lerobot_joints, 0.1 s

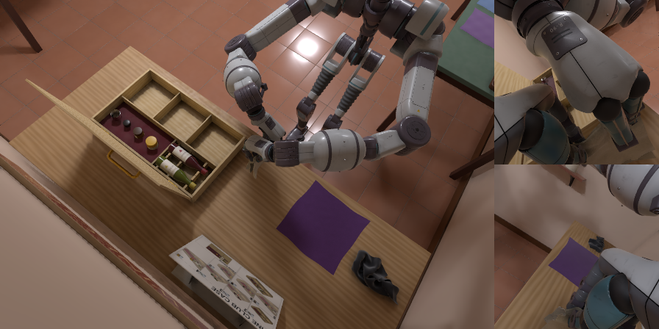R joints 79 27 -40 93 82 -91 -37, 727 -41 1045, 0 1 -100, 4 100 1, 0, tips 19 44 154, 30 61 154, 6 61 154. L joints 108 23 -84 70 112 -67 -50, 817 -49 1043, 0 0 -100, 3 100 0, 0, tips 22 -44 154, 29 -63 155, 6 -64 155. Torso joints 480. Base. Camera 1327 168 2197, -37 -18 -91, -59 81 8
{"right_j1.pos": 78.9, "right_j2.pos": 26.8, "right_j3.pos": -39.8, "right_j4.pos": 92.9, "right_j5.pos": 82.1, "right_j6.pos": -91.0, "right_j7.pos": -37.4, "right_grip.pos": 0, "right_thumb_x.pos": 19.5, "right_thumb_y.pos": 44.0, "right_thumb_z.pos": 153.8, "right_index_x.pos": 30.0, "right_index_y.pos": 60.6, "right_index_z.pos": 154.2, "right_middle_x.pos": 5.8, "right_middle_y.pos": 60.7, "right_middle_z.pos": 154.1, "left_j1.pos": 108.0, "left_j2.pos": 22.8, "left_j3.pos": -83.8, "left_j4.pos": 70.1, "left_j5.pos": 111.8, "left_j6.pos": -66.7, "left_j7.pos": -50.3, "left_grip.pos": 0, "left_thumb_x.pos": 21.6, "left_thumb_y.pos": -43.6, "left_thumb_z.pos": 154.4, "left_index_x.pos": 29.2, "left_index_y.pos": -62.9, "left_index_z.pos": 155.0, "left_middle_x.pos": 5.9, "left_middle_y.pos": -63.5, "left_middle_z.pos": 154.8, "t1.pos": 479.9, "forward.pos": 0.0, "left.pos": 0.0, "turn_left.pos": 0.0}

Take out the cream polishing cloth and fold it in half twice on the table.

{"right_j1.pos": 78.9, "right_j2.pos": 26.8, "right_j3.pos": -39.9, "right_j4.pos": 92.9, "right_j5.pos": 82.1, "right_j6.pos": -91.0, "right_j7.pos": -37.3, "right_grip.pos": 0, "right_thumb_x.pos": 22.4, "right_thumb_y.pos": 61.9, "right_thumb_z.pos": 148.5, "right_index_x.pos": 29.2, "right_index_y.pos": 52.4, "right_index_z.pos": 151.1, "right_middle_x.pos": 6.6, "right_middle_y.pos": 56.6, "right_middle_z.pos": 152.4, "left_j1.pos": 108.0, "left_j2.pos": 22.8, "left_j3.pos": -83.8, "left_j4.pos": 70.1, "left_j5.pos": 111.8, "left_j6.pos": -66.7, "left_j7.pos": -50.3, "left_grip.pos": 0, "left_thumb_x.pos": 23.0, "left_thumb_y.pos": -62.7, "left_thumb_z.pos": 148.7, "left_index_x.pos": 28.8, "left_index_y.pos": -51.0, "left_index_z.pos": 150.6, "left_middle_x.pos": 6.2, "left_middle_y.pos": -57.9, "left_middle_z.pos": 152.5, "t1.pos": 479.9, "forward.pos": 0.0, "left.pos": 0.0, "turn_left.pos": 0.0}
